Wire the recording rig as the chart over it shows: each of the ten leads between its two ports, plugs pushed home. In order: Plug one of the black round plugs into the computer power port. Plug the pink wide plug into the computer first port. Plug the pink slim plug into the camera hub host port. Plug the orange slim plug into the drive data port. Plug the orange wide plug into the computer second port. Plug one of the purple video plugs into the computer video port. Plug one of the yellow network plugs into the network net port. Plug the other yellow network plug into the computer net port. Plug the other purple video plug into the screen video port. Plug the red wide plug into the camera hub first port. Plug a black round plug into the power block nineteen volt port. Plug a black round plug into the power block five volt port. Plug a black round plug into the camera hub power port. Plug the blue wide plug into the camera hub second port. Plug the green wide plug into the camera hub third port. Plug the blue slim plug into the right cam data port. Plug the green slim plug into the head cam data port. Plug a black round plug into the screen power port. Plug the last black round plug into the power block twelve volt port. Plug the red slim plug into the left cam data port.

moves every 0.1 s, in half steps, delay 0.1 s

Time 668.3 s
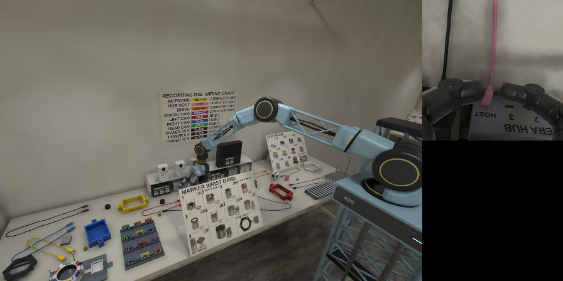C522 R485696529493600504417496444015t500480658i530625657m500518660r470624658e566554480

R585440487494536501500t500499500m500501500
R607440486492546500500t500496500m500504500
R615446488492550500500t500493500m500506500
R617456490492552500500t500491501m500509500
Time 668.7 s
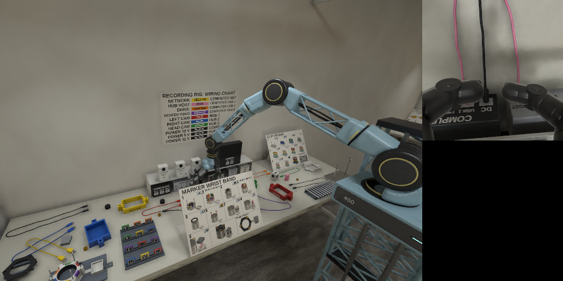C522 R503684526493600502405494469021t500477657i530625657m500522660r470625657e573534480

R622462495489554502500t500493500
R622470505489558504500
R621480516491560504500
R622496524491560504500
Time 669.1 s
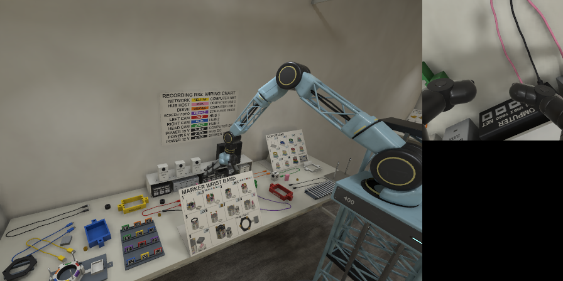C522 R525677526490600500401490505036t500470657i530625657m500529660r470625657e586516481

R622508532491562504500
R617518545492562507500
R609526554494562507500
R604534561494562509500
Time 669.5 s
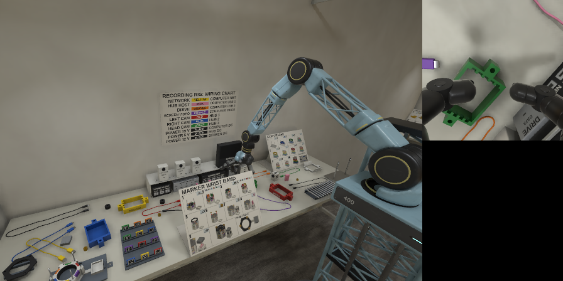C522 R554678534485599501417487554037t500469657i530625657m500530660r470625657e601511487

R596540568496560509500
R593542573498558510500
R583536569498554508500
R554522542499534504500
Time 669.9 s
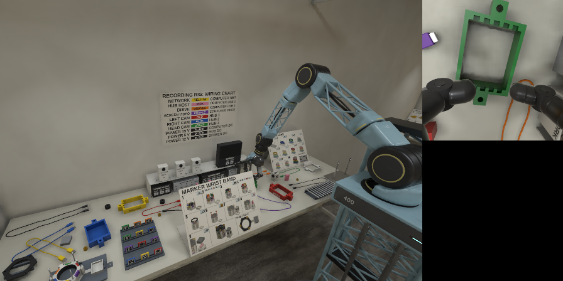C522 R574687549480598505450485585037t500469657i530625657m500530660r470625657e616516498

R519508514502512502500
hold
hold
R518518494497500497500
